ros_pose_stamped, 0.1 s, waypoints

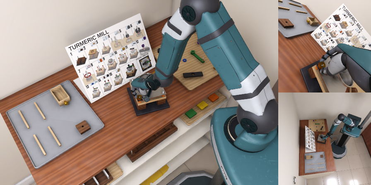R 362 -342 103, 0 0 -100, 64 -77 0, 5, tips 6 32 124, 24 61 126, 6 44 70. Base. Camera 430 361 1029, -6 -62 -78, -99 11 -1
pose: {position: {x: 0.3624, y: -0.3424, z: 0.1029}, orientation: {x: 0.940, y: 0.340, z: -0.001, w: 0.000}}
gripper: {position: 0.0049}
thumb: {thumb_x: 0.0058, thumb_y: 0.0324, thumb_z: 0.1244}
index: {index_x: 0.0236, index_y: 0.0609, index_z: 0.1261}
middle: {middle_x: 0.0064, middle_y: 0.0437, middle_z: 0.0702}
base: {forward: 0.0000, left: 0.0000, turn_left: 0.000}

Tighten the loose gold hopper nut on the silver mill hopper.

pose: {position: {x: 0.3622, y: -0.3421, z: 0.1031}, orientation: {x: 0.940, y: 0.341, z: -0.001, w: 0.000}}
gripper: {position: 0.0008}
thumb: {thumb_x: 0.0190, thumb_y: 0.0449, thumb_z: 0.1199}
index: {index_x: 0.0182, index_y: 0.0483, index_z: 0.1210}
middle: {middle_x: 0.0064, middle_y: 0.0437, middle_z: 0.0690}
